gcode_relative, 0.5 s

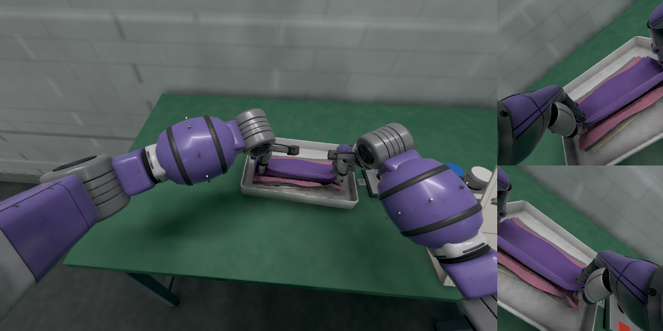R 555 -145 44, -11 -1 -99, 99 5 -11, 0, tips 15 41 124, 24 52 126, 7 53 125, -10 42 58. L 543 63 46, -11 -1 -99, -99 -5 11, 0, tips 15 -40 125, 23 -51 126, 6 -53 126, -10 -42 58. Base. Head 12 50. Camera 139 16 540, 63 13 -77, 21 -98 0

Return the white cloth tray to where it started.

T1 G91 G1 X-4.9 Y-0.4 Z0.7 A0.3 B1.1 C0.0 S27.6
T1 M100 (thumb) -0.7 -14.6 1.6
T1 M100 (index) 0.2 11.9 -0.7
T1 M100 (middle) -0.5 10.7 1.1
T1 M100 (ring) 0.0 -1.9 4.8
T2 G91 G1 X-5.2 Y0.1 Z-0.1 A0.3 B1.1 C0.0 S27.9
T2 M100 (thumb) -0.5 15.8 1.8
T2 M100 (index) 0.6 -11.7 0.1
T2 M100 (middle) 0.0 -11.4 1.0
T2 M100 (ring) 0.1 0.4 4.2
